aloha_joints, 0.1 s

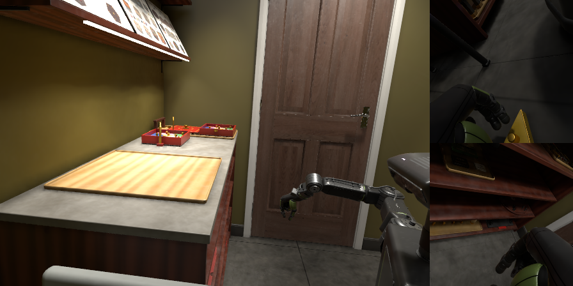R joints 105 92 -98 112 65 -72 49, 426 -495 610, 0 -1 -100, 89 -45 0, 7, tips 15 31 124, 15 63 126, 6 43 74, -10 41 66, -21 39 60. L joints 7 50 -98 51 68 36 -1, 151 404 62, 0 0 -100, -88 47 0, 29, tips 15 -25 124, 23 -69 125, 6 -69 125, -10 -40 66, -21 -39 60. Torso joints 9. Base. Camera 222 694 1196, 44 -87 -22, -89 -45 4
[0.118, 0.873, -1.717, 0.889, 1.182, 0.636, -0.014, 0.30, 0.015, -0.025, 0.124, 0.023, -0.069, 0.125, 0.006, -0.069, 0.125, -0.010, -0.040, 0.066, -0.021, -0.039, 0.060, 1.841, 1.613, -1.708, 1.946, 1.129, -1.258, 0.851, 0.07, 0.015, 0.031, 0.124, 0.015, 0.063, 0.126, 0.006, 0.043, 0.074, -0.010, 0.041, 0.066, -0.021, 0.039, 0.060, 0.009, 0.000, 0.000, 0.000]

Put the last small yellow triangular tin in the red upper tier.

[0.123, 0.849, -1.730, 0.843, 1.163, 0.648, 0.018, 0.26, 0.015, -0.029, 0.124, 0.023, -0.067, 0.125, 0.006, -0.067, 0.124, -0.010, -0.040, 0.065, -0.021, -0.039, 0.059, 1.841, 1.613, -1.708, 1.946, 1.129, -1.258, 0.851, 0.07, 0.016, 0.032, 0.124, 0.015, 0.062, 0.126, 0.006, 0.043, 0.074, -0.010, 0.041, 0.066, -0.022, 0.039, 0.059, 0.009, 0.000, 0.000, 0.000]
